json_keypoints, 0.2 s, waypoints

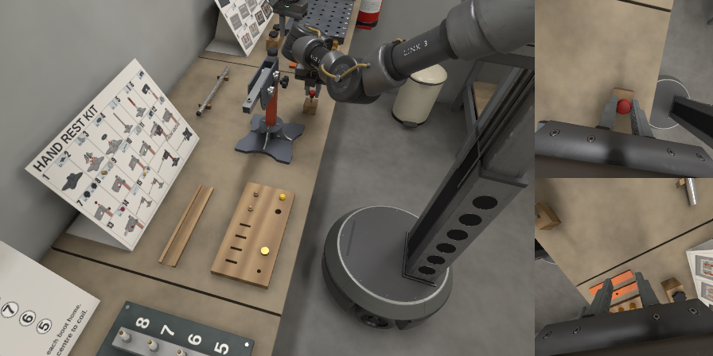R 602 -286 164, 0 0 -100, 98 -19 0, 40. L 457 -100 77, 0 -25 -97, -100 1 0, 23. Base. Camera 295 856 771, 20 -61 -77, -95 -33 1
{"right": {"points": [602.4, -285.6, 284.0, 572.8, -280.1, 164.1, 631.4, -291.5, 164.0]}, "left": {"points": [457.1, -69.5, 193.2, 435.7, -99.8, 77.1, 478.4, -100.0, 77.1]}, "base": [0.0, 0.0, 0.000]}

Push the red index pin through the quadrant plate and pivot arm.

{"right": {"points": [601.9, -286.6, 284.1, 572.8, -279.8, 164.1, 631.4, -291.4, 164.1]}, "left": {"points": [457.5, -68.0, 204.5, 439.1, -99.1, 88.5, 476.1, -99.4, 88.7]}, "base": [0.1, 0.0, 0.000]}
